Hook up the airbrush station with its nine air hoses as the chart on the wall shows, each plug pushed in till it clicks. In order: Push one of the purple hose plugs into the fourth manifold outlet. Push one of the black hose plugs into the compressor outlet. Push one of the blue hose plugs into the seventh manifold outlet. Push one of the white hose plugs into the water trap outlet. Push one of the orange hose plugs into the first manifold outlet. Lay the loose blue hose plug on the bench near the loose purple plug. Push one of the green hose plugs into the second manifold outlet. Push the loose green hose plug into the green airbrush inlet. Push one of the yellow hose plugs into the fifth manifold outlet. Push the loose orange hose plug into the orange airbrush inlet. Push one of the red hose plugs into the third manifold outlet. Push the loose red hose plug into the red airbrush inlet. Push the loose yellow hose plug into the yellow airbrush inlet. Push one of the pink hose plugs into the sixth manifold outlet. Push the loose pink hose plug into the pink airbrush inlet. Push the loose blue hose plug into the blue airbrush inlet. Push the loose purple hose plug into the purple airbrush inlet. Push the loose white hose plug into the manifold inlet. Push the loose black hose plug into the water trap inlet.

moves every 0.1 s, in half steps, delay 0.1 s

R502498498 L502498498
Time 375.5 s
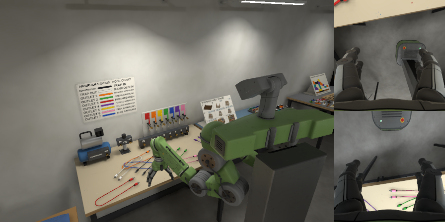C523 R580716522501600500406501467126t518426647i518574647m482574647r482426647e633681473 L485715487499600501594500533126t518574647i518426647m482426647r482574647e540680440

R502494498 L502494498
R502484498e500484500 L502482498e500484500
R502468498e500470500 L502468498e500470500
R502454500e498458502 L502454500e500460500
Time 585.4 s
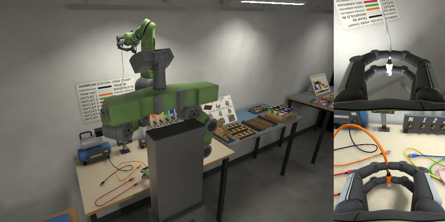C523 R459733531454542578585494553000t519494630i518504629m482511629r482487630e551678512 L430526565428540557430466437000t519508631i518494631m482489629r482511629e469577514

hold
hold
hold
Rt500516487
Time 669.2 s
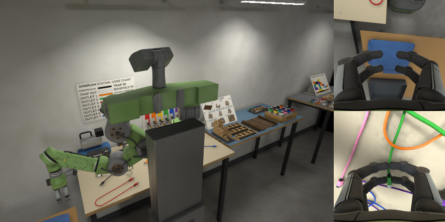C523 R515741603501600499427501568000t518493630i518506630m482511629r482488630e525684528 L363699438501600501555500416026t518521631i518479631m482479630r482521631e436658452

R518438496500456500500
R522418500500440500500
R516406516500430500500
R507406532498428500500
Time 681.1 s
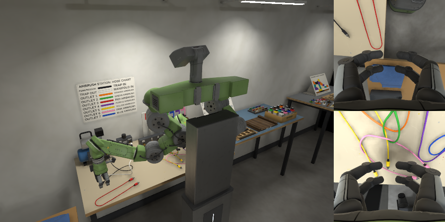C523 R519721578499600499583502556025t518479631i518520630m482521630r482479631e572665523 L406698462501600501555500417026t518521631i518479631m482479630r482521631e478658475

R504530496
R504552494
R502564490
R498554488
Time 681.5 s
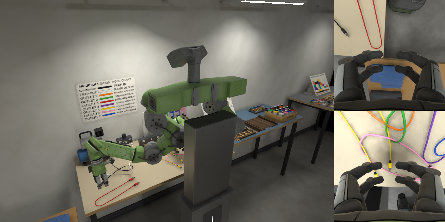C523 R518728577500600499583501556025t518479631i518520630m482521630r482479631e573668522 L406699461501600501555500417026t518521631i518479631m482479630r482521631e479658475

R496536490
R496518494
hold
hold
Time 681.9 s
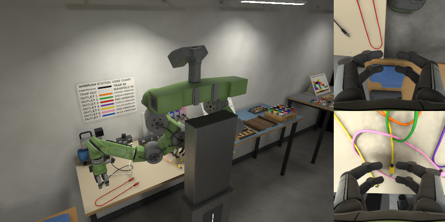C523 R518737575500600499583501556025t518479631i518520630m482521630r482479631e573671522 L406699461501600501555500417026t518521631i518479631m482479630r482521631e479658475

hold
hold
hold
R502500500
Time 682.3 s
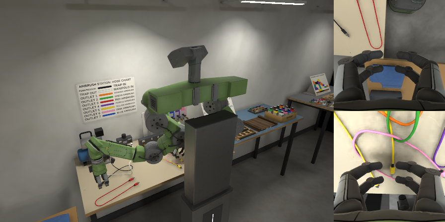C523 R518737575499600499583501556025t518479631i518520630m482521630r482479631e573671522 L406699461501600501555500417026t518521631i518479631m482479630r482521631e478658475

R504500500
hold
hold
hold
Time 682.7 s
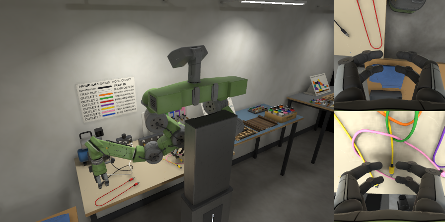C523 R518737575499600499583501556025t518479631i518520630m482521630r482479631e574671521 L406699461501600501555500417026t518521631i518479631m482479630r482521631e478658475

R506508502504502502500
R510518504508506504500
R510528504508506506500
R508534504508506506500
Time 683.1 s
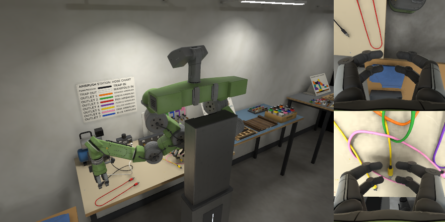C523 R519739576497600503584501554025t518479631i518520630m482521630r482479631e575672520 L406699461501600501555500417026t518521631i518479631m482479630r482521631e478658475

R506536502
R504530500t500502500i500497500m500497500r500503500
R502522500t500505500i500495500m500495500r500505500
R500512500
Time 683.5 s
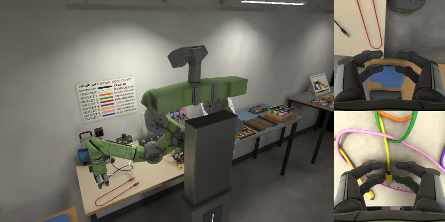C523 R520747576496600505585501552023t518480631i518519630m482520630r482480631e576674518 L406699461501600501555500417026t518521631i518479631m482479630r482521631e478658475

R500504500t500504500i500495500m500495500r500505500
Rt500503500i500495500m500495500r500505500
Rt500503500i500495500m500495500r500505500
Rt500503500i500495500m500501500r500500499
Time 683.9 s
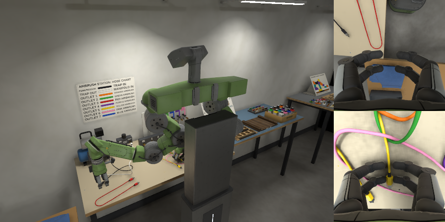C523 R520748576496600505585501552012t518485631i518513630m482514631r482485631e576675519 L406699461501600501555500417026t518521631i518479631m482479630r482521631e479658475

Rt500504499i500495500m500501499r500500499
Rt500504499i500495500m500501499
Rt500504500i500495500
Rt500504500i500495500
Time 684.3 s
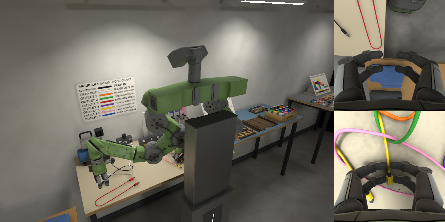C523 R520748576496600505585501552003t518489630i518508631m482515630r482485630e576675519 L406699461501600501555500417026t518521631i518479631m482479630r482521631e478658475

Rt500504500i500495500
Rt500505499i500494499
R502498498t500503497i500493496m500495498r500505498
R502494498t500511491i500483487m500484491r500516491
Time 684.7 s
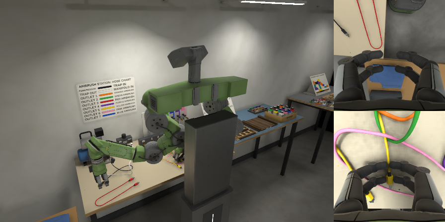C523 R520748576496600505585501552000t519491632i518507633m482515630r482486630e576675518 L406699461501600501555500417026t518521631i518479631m482479630r482521631e478658475

R502490500t500517486i500474478m500475484r500524484
R500486502m500478485
R500480500m500478485r500523485
R502474500t500516488i500475480m500478485r500524484
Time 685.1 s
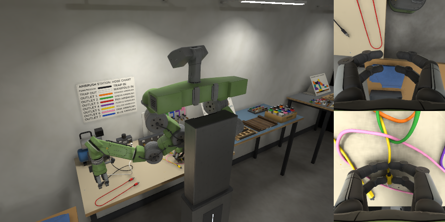C523 R520745576495600505585501552000t519492630i518506630m482512629r482487629e576674518 L406699461501600501555500417026t518521631i518479631m482479630r482521631e478658475

R502474500t500517487i500474479m500477484r500524483
R502478498i500473478m500476483r500525483
R500486498
R500494500
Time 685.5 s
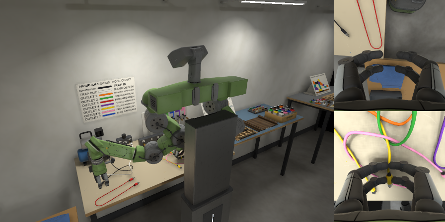C523 R520740576495600506585501552000t519492630i518506631m482512629r482488629e577673518 L406699461501600501555500417026t518521631i518479631m482479630r482521631e478658475

Rt500517487r500525482
hold
R500498500500502500500
R500488504500512500500
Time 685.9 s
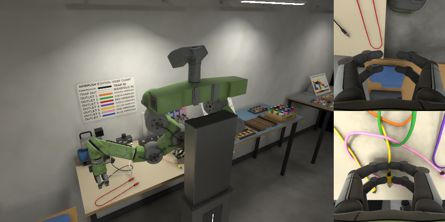C523 R520740576496600505586501552000t519492630i518506631m482512629r482487629e577673518 L406699461501600501555500417026t518521631i518479631m482479630r482521631e478658475

R498476510500528500500
R494458520500550500500
R489442528498568500500
R487430534498580500500
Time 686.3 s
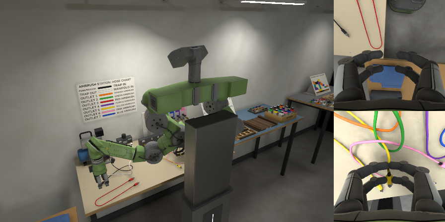C523 R519733580497600506596501526000t519493630i518506631m482512629r482487629e575672520 L406699461501600501555500417026t518521631i518479631m482479630r482521631e478658475

R487428534498586498500
R487428536498588498500
R487430536498586500500
R489434540498586502500
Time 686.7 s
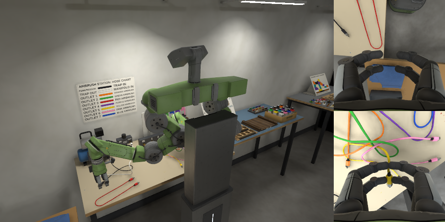C523 R516718587501600506593501463000t519493630i518505631m482512629r482487629e568669527 L406699461501600501555500417026t518521631i518479631m482479630r482521631e479658475

R489436546498586500500
R491440548498586500500
R495444550500586502500
R511454552500586502500e479468540 Le500502500
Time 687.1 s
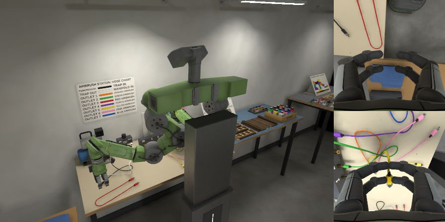C523 R514705597503600503551501414000t519493630i518505631m482512629r482487629e560664537 L406699461501600501555500417026t518521631i518479631m482479630r482521631e479658475

R531466551500584500500
R551478547500586502500
R565488543500586502500
R571494541502586502500
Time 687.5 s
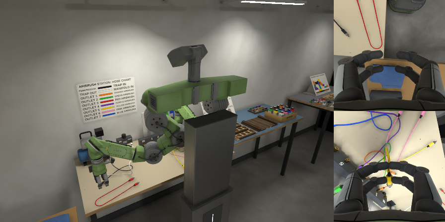C523 R522698608502600501489501401000t519493630i518505631m482512629r482487629e557660545 L406699461501600501555500416026t518521631i518479631m482479630r482521631e478658475

R573500537502586500500
R571506533502584500500t500517487
R565514531502580500500
R550534523500566500500
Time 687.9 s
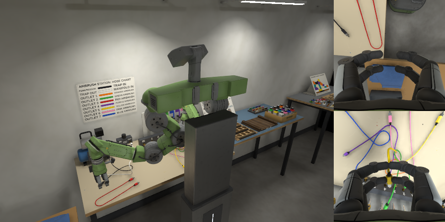C523 R538700616501600500426501432000t519493630i518505630m482512629r482487629e562664549 L406699461501600501555500417026t518521631i518479631m482479630r482521631e478658475

R532550519502546500500m500476483r500526482
R514564514502524500500
R502572510i500472477
R494572508
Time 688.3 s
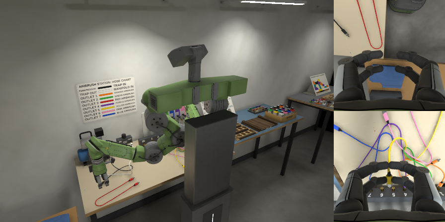C523 R542711620501600500413501451000t519493631i518506631m482512629r482488630e563672551 L406699461501600501555500417026t518521631i518479631m482479630r482521631e478658475

R488568512502500500500t500518486i500472476
R480556524m500475483r500526481
R473542537
R465532547
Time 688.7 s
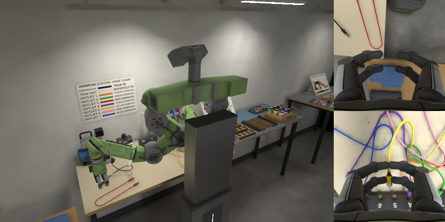C523 R539724624502600500413501451000t519493631i518506632m482512629r482488630e562680553 L406699461501600501555500417026t518521631i518479631m482479630r482521631e478658475

R457528551
R455528549
R459528543
R463528537
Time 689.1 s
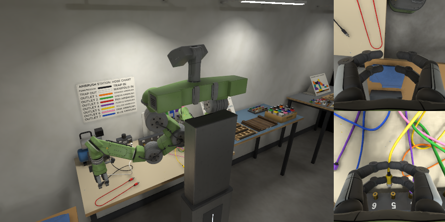C523 R530732635502600499413501452000t519493631i518506632m482511629r482487630e557678563 L406699461501600501555500417026t518521631i518479631m482479630r482521631e478658475

R469524531
R480516522
R488508514
R494502506
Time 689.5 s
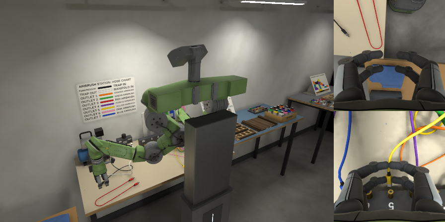C523 R525736642502600500413501451000t519493631i518506632m482511629r482487630e553674570 L406699461501600501555500417026t518521631i518479631m482479630r482521631e479658475

hold
hold
hold
hold
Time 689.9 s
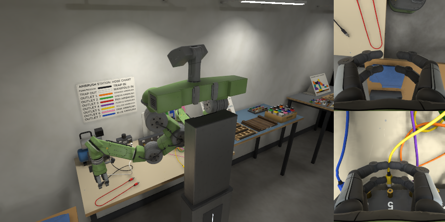C523 R524736642501600500413501451000t519493631i518506632m482511629r482487630e552674571 L406699461501600501555500417026t518521631i518479631m482479630r482521631e479658475

hold
hold
R500498498
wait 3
R496498506
R492496514
